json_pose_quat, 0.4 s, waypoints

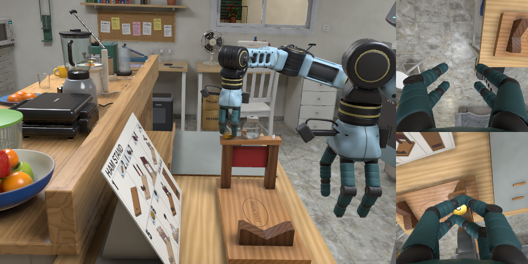R 547 -60 216, 1 0 -100, -21 -98 0, 0, tips 21 1 127, 19 6 131, -19 -7 125, -19 -13 129. L 401 468 281, 0 0 -100, 2 -100 0, 46, tips 19 31 131, 19 -31 131, -19 -31 131, -19 31 131. Base. Camera 646 1018 573, -1 -95 -32, -100 0 3
{"right": {"position": [0.547, -0.060, 0.216], "rotation": [0.001, -0.994, 0.106, -0.003], "gripper": 0.000, "thumb": [0.021, 0.001, 0.127], "index": [0.019, 0.006, 0.131], "middle": [-0.019, -0.007, 0.125], "ring": [-0.019, -0.013, 0.129]}, "left": {"position": [0.401, 0.468, 0.281], "rotation": [0.001, 1.000, 0.010, 0.002], "gripper": 0.046, "thumb": [0.019, 0.031, 0.131], "index": [0.019, -0.031, 0.131], "middle": [-0.019, -0.031, 0.131], "ring": [-0.019, 0.031, 0.131]}, "base": [0.000, 0.000, 0.000]}

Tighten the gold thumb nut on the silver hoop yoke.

{"right": {"position": [0.547, -0.059, 0.230], "rotation": [0.000, -0.996, 0.094, -0.002], "gripper": 0.033, "thumb": [0.019, -0.024, 0.131], "index": [0.019, 0.025, 0.131], "middle": [-0.019, 0.024, 0.131], "ring": [-0.019, -0.025, 0.131]}, "left": {"rotation": [0.001, 1.000, 0.011, 0.003]}}
